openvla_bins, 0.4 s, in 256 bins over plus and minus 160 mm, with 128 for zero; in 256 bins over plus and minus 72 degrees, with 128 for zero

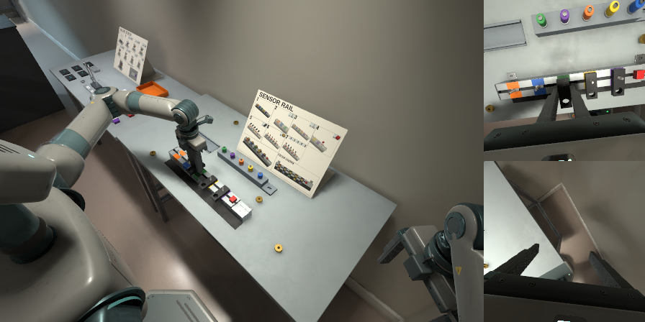R 335 278 520, 1 70 71, 7 71 -70, 128. L -184 21 999, 1 70 71, 71 50 -50, 29. Base. Camera 814, -1 -70 -71

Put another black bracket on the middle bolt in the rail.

128 128 128 128 128 128 255 128 129 128 128 128 128 38 128 128 128
